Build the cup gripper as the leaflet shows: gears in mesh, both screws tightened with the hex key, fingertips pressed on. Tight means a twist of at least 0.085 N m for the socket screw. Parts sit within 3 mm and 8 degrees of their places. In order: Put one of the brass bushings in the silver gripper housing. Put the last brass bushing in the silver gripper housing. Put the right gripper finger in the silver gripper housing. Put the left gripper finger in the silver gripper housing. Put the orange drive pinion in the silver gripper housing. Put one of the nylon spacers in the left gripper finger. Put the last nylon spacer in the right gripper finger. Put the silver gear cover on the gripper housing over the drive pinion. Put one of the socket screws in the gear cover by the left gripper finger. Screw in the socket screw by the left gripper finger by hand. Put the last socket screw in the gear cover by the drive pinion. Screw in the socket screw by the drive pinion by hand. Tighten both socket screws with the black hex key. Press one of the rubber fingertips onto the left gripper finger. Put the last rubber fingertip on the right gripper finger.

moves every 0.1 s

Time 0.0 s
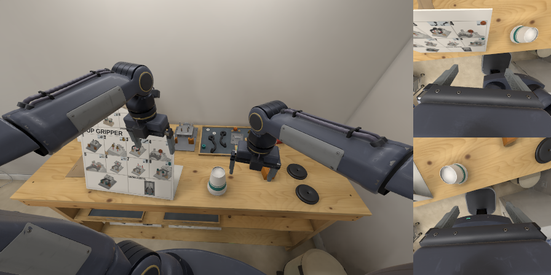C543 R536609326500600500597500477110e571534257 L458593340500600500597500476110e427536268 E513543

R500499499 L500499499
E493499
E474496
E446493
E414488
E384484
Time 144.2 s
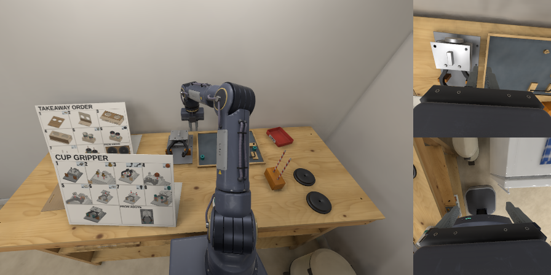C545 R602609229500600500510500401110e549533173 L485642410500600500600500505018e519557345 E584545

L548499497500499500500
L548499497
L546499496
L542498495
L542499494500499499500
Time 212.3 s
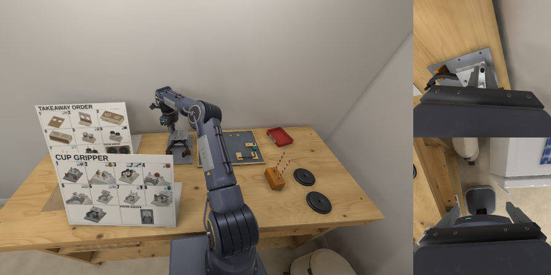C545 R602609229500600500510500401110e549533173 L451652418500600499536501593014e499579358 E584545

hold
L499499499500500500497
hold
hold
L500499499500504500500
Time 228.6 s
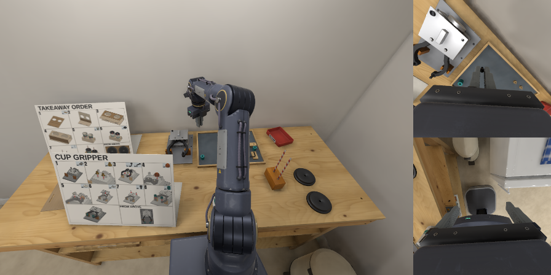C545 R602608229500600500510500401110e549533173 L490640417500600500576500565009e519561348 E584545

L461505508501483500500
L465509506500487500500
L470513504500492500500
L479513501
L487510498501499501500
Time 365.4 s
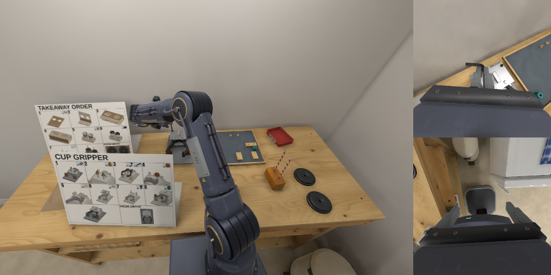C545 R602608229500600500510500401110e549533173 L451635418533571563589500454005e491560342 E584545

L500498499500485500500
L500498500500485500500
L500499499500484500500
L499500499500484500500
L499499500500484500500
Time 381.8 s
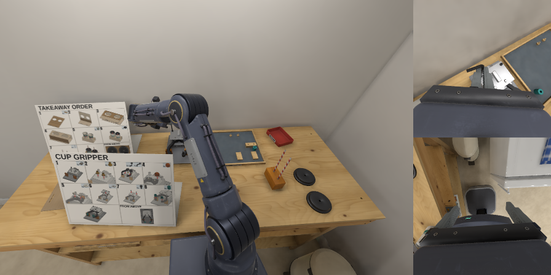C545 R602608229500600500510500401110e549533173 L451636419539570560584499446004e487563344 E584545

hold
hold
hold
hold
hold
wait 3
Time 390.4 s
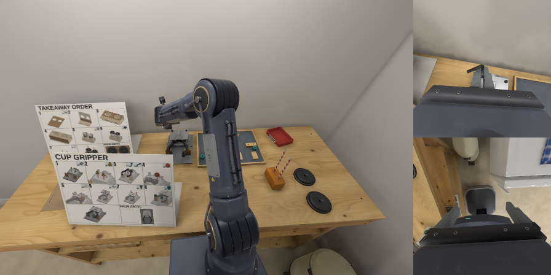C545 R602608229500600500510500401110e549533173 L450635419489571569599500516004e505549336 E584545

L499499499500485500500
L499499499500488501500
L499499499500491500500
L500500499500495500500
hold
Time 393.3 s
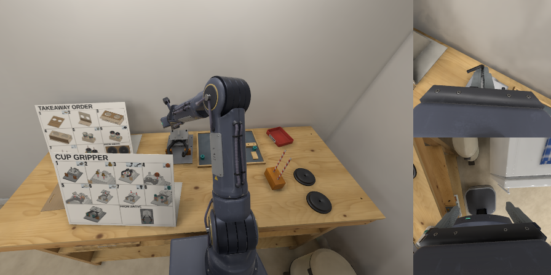C545 R602608229500600500510500401110e549533173 L451636418467570563588500547004e512547335 E584545

L500501500
L499501500
L499501499
hold
hold
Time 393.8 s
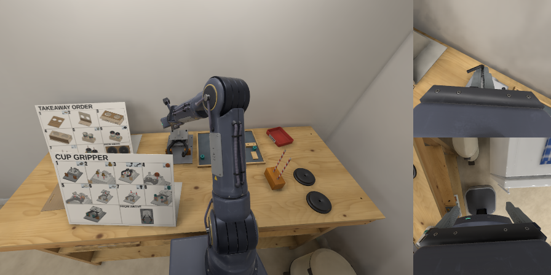C545 R602608229500600500510500401110e549533173 L451636419467570563588499547004e511548335 E584545

L500501499
hold
hold
hold
hold
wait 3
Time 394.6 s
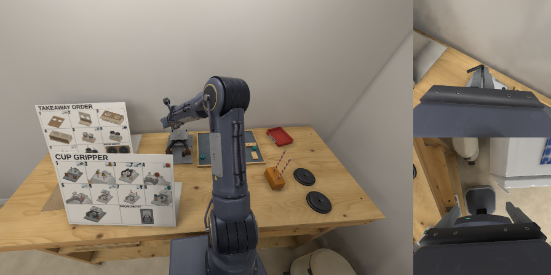C545 R602608229500600500510500401110e549533173 L451636419466570563588500547004e511548335 E584545

hold
hold
L500502500499503500500
L500502500499505500500
L500503499500505500500
L500503499500505500500
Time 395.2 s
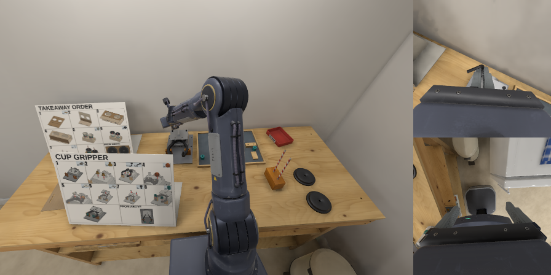C545 R602608229500600500510500401110e549533173 L451636419469570564590500543004e510548335 E584545

L500503499500505500500
L500503500499505500500
L500503500499505500500
L500503500499505500500
L500504499500505500500
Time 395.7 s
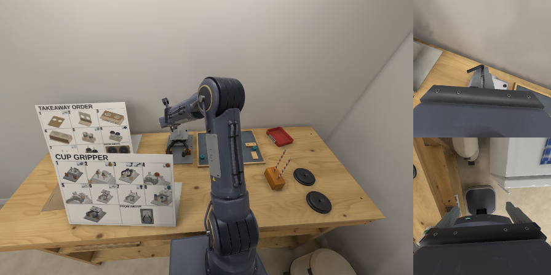C545 R602608229500600500510500401110e549533173 L451636419474570566593500536004e508548335 E584545

L500503499500505500500
L500503500499505500500
L499503500499505499500
L500503500499506500500
L500504499500506500500
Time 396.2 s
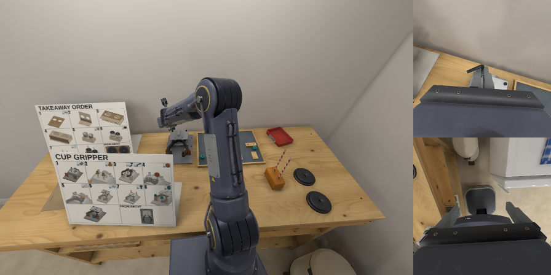C545 R602608229500600500510500401110e549533173 L451636419481570569596500527004e507548335 E584545

L500504499500505500500
L500503500499505500500
L500503499499505500500
L500504499499505500500
L500504500499505500500
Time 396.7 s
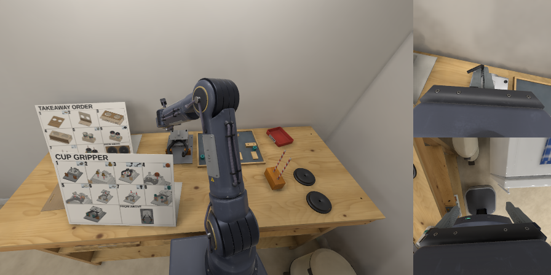C545 R602608229500600500510500401110e549533173 L451636419487570570598500519004e505549336 E584545

L500504499499505500500
hold
hold
hold
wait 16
L500504499499503500500
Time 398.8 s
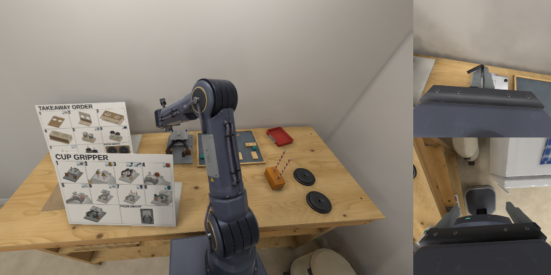C545 R602608229500600500510500401110e549533173 L451636419489570571599500515004e504549336 E584545

L500503499499505500500
L500504499499506500500
L500504499499506500500
L500504499499507500500
L500503499499507500500
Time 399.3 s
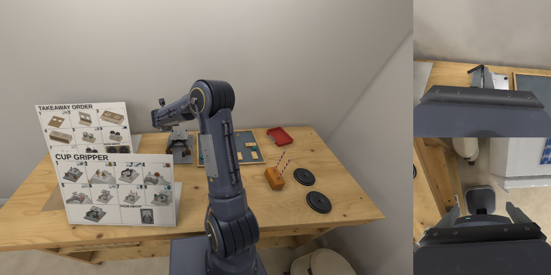C545 R602608229500600500510500401110e549533173 L451636419495570572600500507004e503550337 E584545

L499504499499507500500
L500504499499506500500
L499503499499506500500
L500503499499506500500
L499504500499507500500
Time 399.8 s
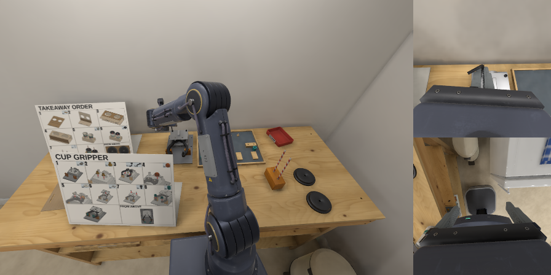C545 R602608229500600500510500401110e549533173 L451636419504570571600500495004e501552338 E584545

L499504500499507500500
L500503499499506500500
L500503499499506501500
L500503499499506501500
L499504499499507500500
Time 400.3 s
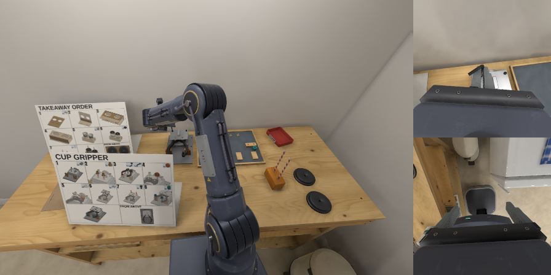C545 R602608229500600500510500401110e549533173 L451636419511570570599500484004e498554339 E584545

L499504499500507500500
L499504499500505500500
L500503499499503501500
hold
hold
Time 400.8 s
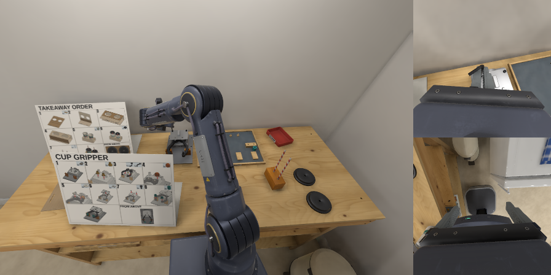C545 R602608229500600500510500401110e549533173 L451636419516570570597500477004e497555340 E584545

hold
L499503499
L499504499499502500500
L499503499499504500500
L499503499499506500500
L499504499499506501500
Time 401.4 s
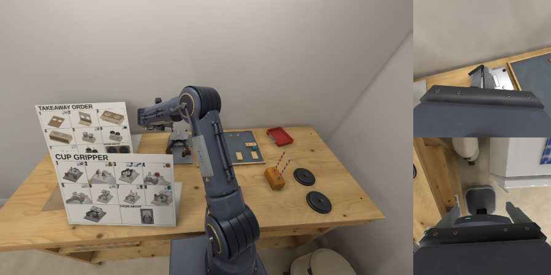C545 R602608229500600500510500401110e549533173 L451636419520570569596499472004e495556341 E584545

L499504499500506501500
L499503499500506501500
L499503499499506500500
L499503499499506501500
L499503499499506501500
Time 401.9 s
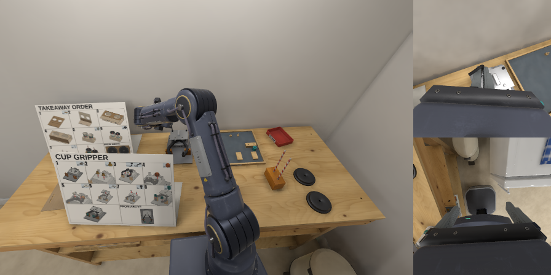C545 R602608229500600500510500401110e549533173 L451636419527570567593500463004e493558342 E584545

L499503499499506501500
L499504499499506501500
L499503499499506501500
hold
L499503499499502501500
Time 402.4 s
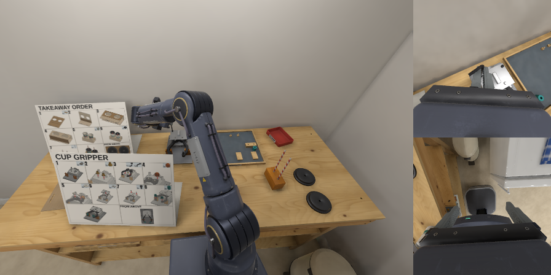C545 R602608229500600500510500401110e549533173 L451636419533570563589500454004e490561343 E584545

hold
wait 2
L499503500499498501500
L499503500499495501500
L499502500499492501500
L500499499499492501500
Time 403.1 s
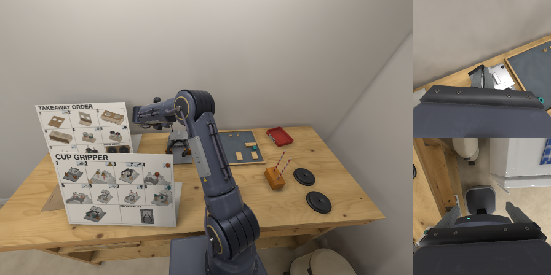C545 R602608229500600500510500401110e549533173 L451636419529570565591500459004e492559343 E584545

L500495498500493500500
L501491499500494500500
L503488499500494500500
L505488499500493500500
L506489499500493500500
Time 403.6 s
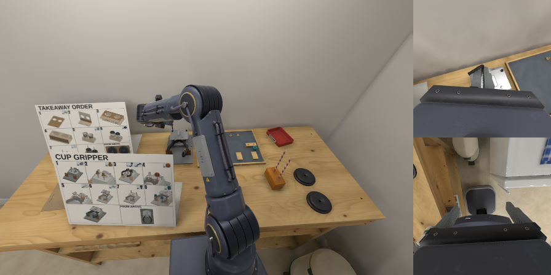C545 R602608229500600500510500401110e549533173 L452633419521571567596500471004e497555340 E584545

L508491500500492500500
L510493500500491500500
L510496500500490500500
L510496500500490500500
L510497500500490500500
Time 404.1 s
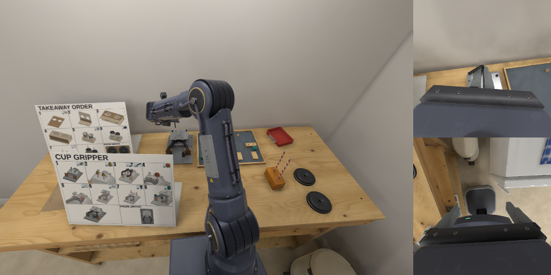C545 R602608229500600500510500401110e549533173 L457630419511571570599500484004e503549335 E584545

L510497500500490500500
L510497500500490500500
L511498500500490500500
L510500500500491500500
L510501500500491500500
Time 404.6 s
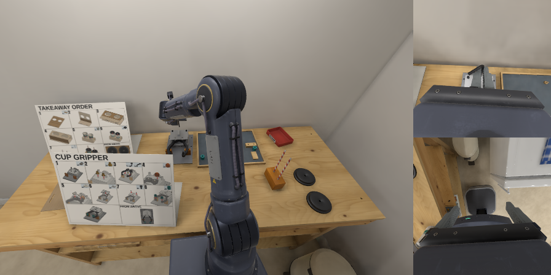C545 R602608229500600500510500401110e549533173 L462629420497571570600500504004e508545331 E584545

L510502500500491500500
L511502500500491500500
L511502499500491500500
L511502499500492500500
L510504499500493500500
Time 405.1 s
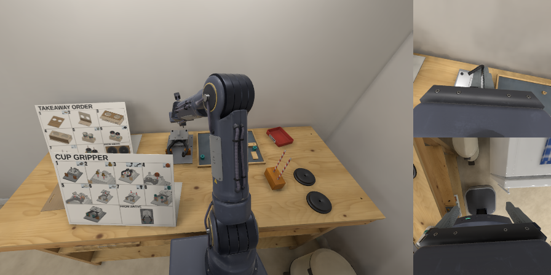C545 R602608229500600500510500401110e549533173 L468631420486571569598500519004e512543328 E584545

L509506499500494500500
L506507499500495500500
L504506498500496500500
L501505498
L500503499500499500500
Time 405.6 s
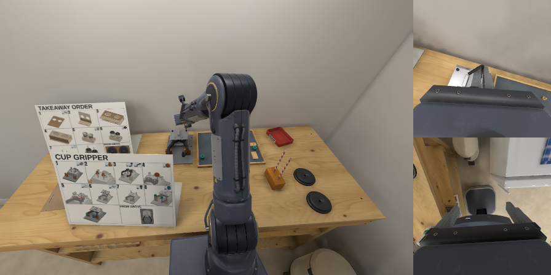C545 R602608229500600500510500401110e549533173 L471634420481571568596500527004e513543328 E584545

hold
hold
L499499499
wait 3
L500499498
L500500497
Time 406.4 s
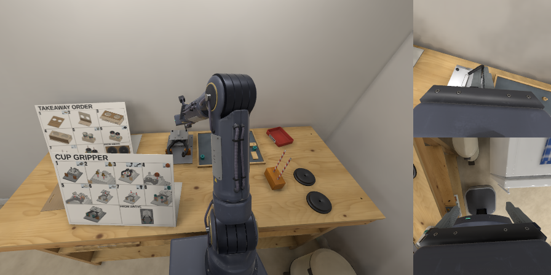C545 R602608229500600500510500401110e549533173 L471635420480571567596500528004e513543329 E584545

hold
hold
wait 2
L499500499
hold
L499501499
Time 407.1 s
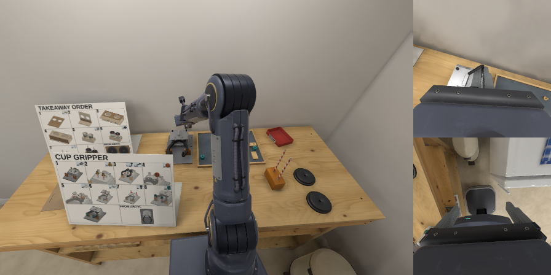C545 R602608229500600500510500401110e549533173 L471635420480571567596500528004e512543329 E584545

L500501499
L500502499
hold
L499502500
hold
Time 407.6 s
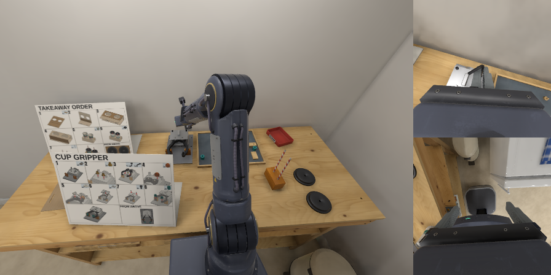C545 R602608229500600500510500401110e549533173 L471636420481571567596500528004e512543329 E584545

L499499499
hold
L499500498
L500500498
hold
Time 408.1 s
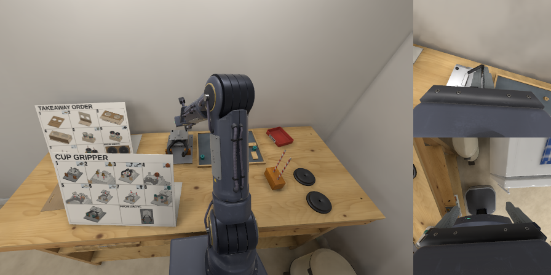C545 R602608229500600500510500401110e549533173 L471636420480571568596500528005e512543329 E584545

L500501499
hold
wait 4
L500501499500502500500
L500502499500506500500
L500502499500509500500
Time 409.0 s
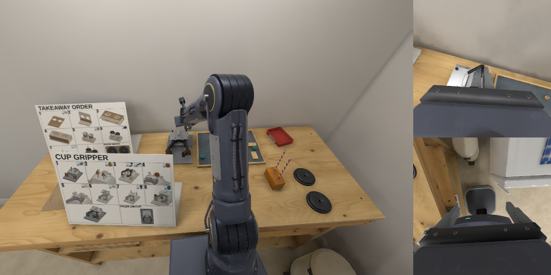C545 R602608229500600500510500401110e549533173 L471636420481571568597500526005e511543329 E584545

L500502499499510500500
L500502499499510500500
L499503499500510500500
L499503499500510500500
L499502499499510500500
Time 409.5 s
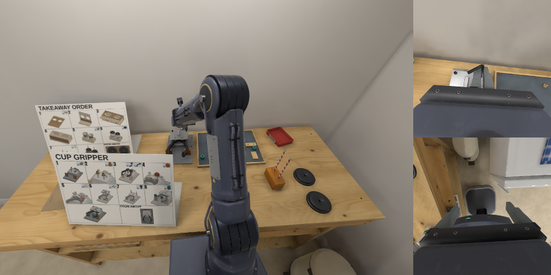C545 R602608229500600500510500401110e549533173 L471636420495570571600500507004e509545331 E584545

L499502499499510500500
L499503499499510500500
L499503499500510500500
L500502499500509501500
L500502499499510501500
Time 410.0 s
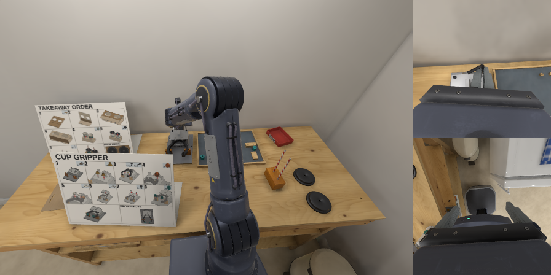C545 R602608229500600500510500401110e549533173 L471636420506570571600499492004e507546333 E584545

L500502499499510501500
L499502499499510500500
L499503499500510500500
L500503499500510501500
L500502499500510501500
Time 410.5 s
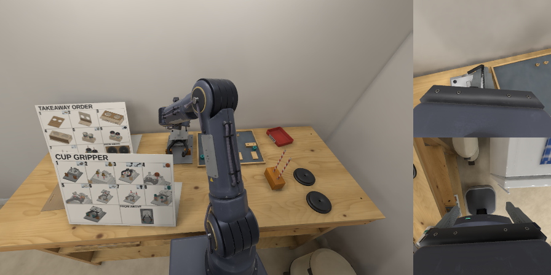C545 R602608229500600500510500401110e549533173 L471636420519570569596500473004e504549336 E584545

L500502499499510501500
L499502499499510500500
L499502499499510500500
L500503499500510501500
L500503499500510501500
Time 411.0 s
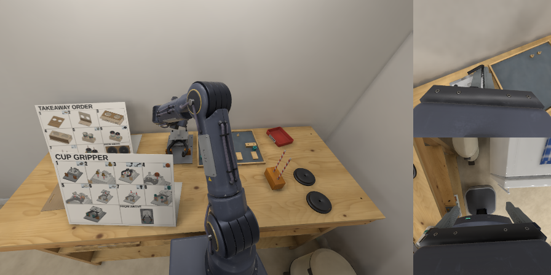C545 R602608229500600500510500401110e549533173 L471636420530570564591499458004e501552338 E584545

L500502499499510501500
L499502499499509500500
L499502500499507501500
L499503499500505501500
L499502499500504501500
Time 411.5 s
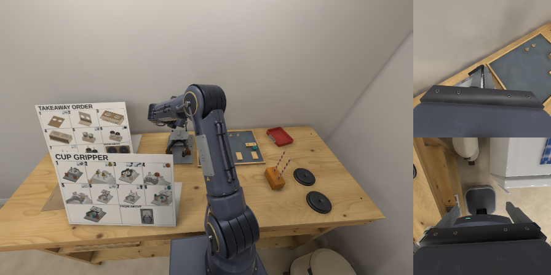C545 R602608229500600500510500401110e549533173 L471636420539571559584500445004e498555341 E584545

L500502499500503501500
L499502500499503501500
L499502500499505501500
L499503499500508501500
L499503499500509501500
